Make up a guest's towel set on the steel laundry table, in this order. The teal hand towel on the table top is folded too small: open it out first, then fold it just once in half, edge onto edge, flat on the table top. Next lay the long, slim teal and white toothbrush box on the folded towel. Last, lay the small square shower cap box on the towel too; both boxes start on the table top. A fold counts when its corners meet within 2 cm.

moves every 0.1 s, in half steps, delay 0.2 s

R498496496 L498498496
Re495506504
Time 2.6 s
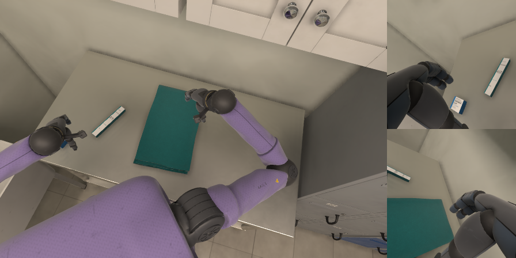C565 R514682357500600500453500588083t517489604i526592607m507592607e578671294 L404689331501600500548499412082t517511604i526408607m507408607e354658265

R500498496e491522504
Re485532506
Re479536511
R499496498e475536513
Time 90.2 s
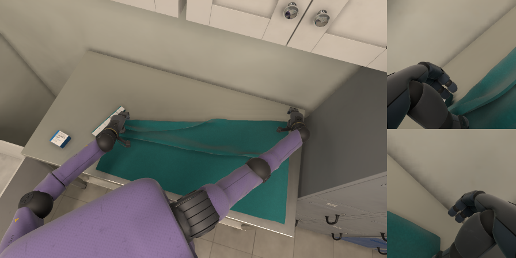C565 R634747380515596523530473591066t517500605i526581607m507581607e567700300 L436743368504595531488531406041t517488606i526432607m507432607e384695273

R454450494501496502500 L481452467494506502500e451464502
R439460494501496502500e473546479 L476464460494506502500e447472494
R418472492499496503500 L471478454494506501500
R403478492497494503500 L466488447494504501500
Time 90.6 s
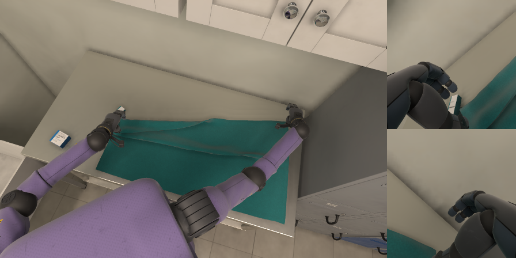C565 R626737380515596524529473592066t517500605i526581607m507581607e563710294 L432733362504596528484528405041t517488606i526432607m507432607e373688272

R394484491497494503500 L463494444496504500500
R392484492497494503500 L462496442496504500500
R391484490497494503500 L462496442494504502500
R394484491497494503500 L465496443494504502500e451490471
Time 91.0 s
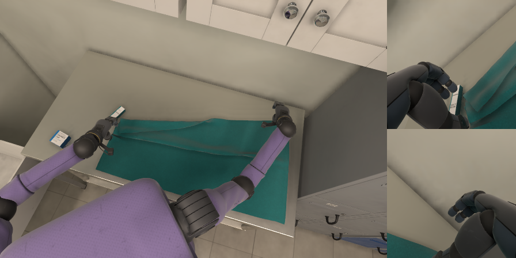C565 R604734378512597522526475593066t517500605i526581607m507581607e554721289 L424730351505597524481524405041t517488606i526432607m507432607e360689266

R394484491497494503500 L465496443494504501500e452488469
R394484491497494503500 L463496444494506501500e453490466
R393484489498494505500 L463496444e454492463
R394486491498494505500 L463496444496504502500
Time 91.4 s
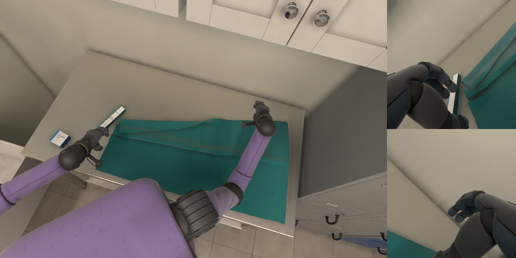C565 R581731377509597521522478595066t517500605i526581607m507581607e546727286 L417730339504598520478520405041t517488606i526432607m507432607e349687259

R394484491497494503500 L463496444494504501500
R394484491497494503500 L463496444494504501500
R392486492497494503500 L466496447496504502500
R391490490497494503500 L471498454496504502500
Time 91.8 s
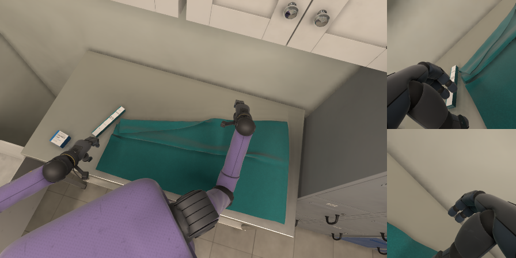C565 R557728375506598519519480596066t517500605i526581607m507581607e538731285 L408730327504599516474517405041t517488606i526432607m507432607e339685250

R393492489499494503500 L479500466
R394496491499496503500 L485500476
R394500491498496501500e444512507 L490502482
R394500491500494500500 L492502486
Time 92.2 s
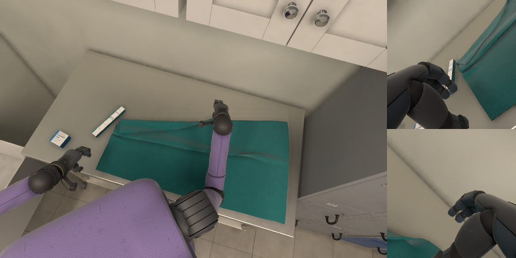C565 R533726374503598518515482597066t517500605i526581607m507581607e528734286 L403730318504599514472515405041t517488606i526432607m507432607e334684243

R392498492e465504504 L493502488
R392498492500496500500e480500509 L493502488
R394500491500494500500e472500512 L494502487
R394502491499494503500e477498518 L494502487
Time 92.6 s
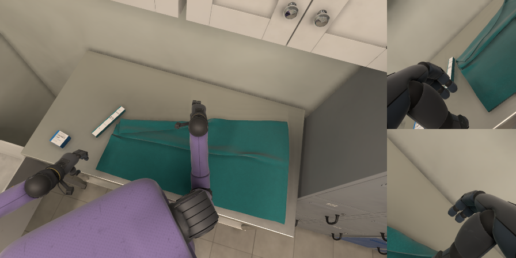C565 R509727373503598517512482598066t517500605i526581607m507581607e520735287 L401731316504599514472515405041t517488606i526432607m507432607e333685240

R392500492499496503500e475494524 L493502488
R394500491500496500500e475492528 L493502488
R393500489500494500500e469490529 L493502488
R394500491e469488533 L494502487
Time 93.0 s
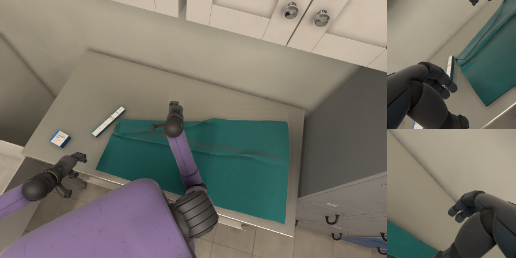C565 R485727371502598517509483598066t517500605i526581607m507581607e514734292 L399732313504599514472515405041t517488606i526432607m507432607e331685238

R392500492501496502500e467482540 L494500487
R394500491501494502500e465480541 L494502487
R398500492e464476542 L494502487
R407500492498496501500e464474542 L495500489
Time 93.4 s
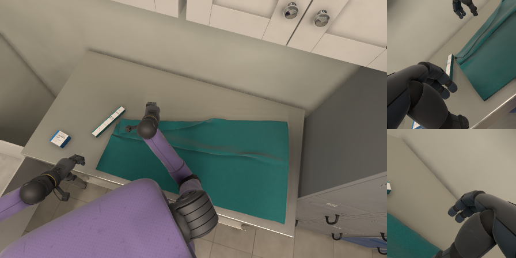C565 R461728370501598518506482598066t517500605i526581607m507581607e507731300 L397732311504599514472515405041t517488606i526432607m507432607e330685235

R432500494498496501500e473478533 L496500491
R456498495e480486519 L497500493
R481498497
R495498498
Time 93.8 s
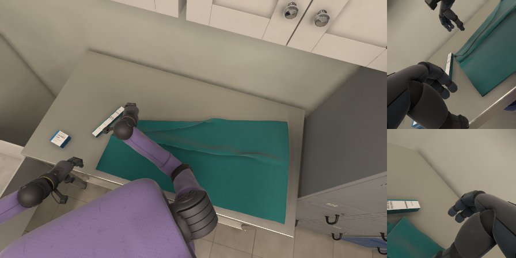C565 R444729369501599517503483598066t517500605i526581607m507581607e501726307 L396733309504599514472515405041t517488606i526432607m507432607e329685233

hold
hold
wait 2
R504498498
R506498499
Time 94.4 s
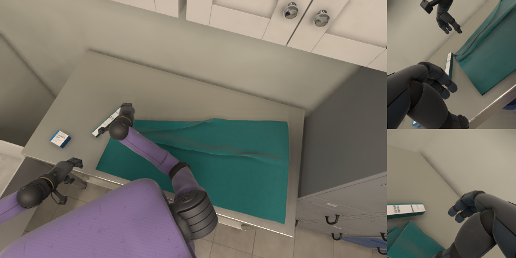C565 R442729369501599517503483598066t517500605i526581607m507581607e500726307 L396733309504599514472515405041t517488606i526432607m507432607e329685233

hold
hold
hold
R497504499498498501500t500490499i500510500m500510500
R494514501494498501500e502492510
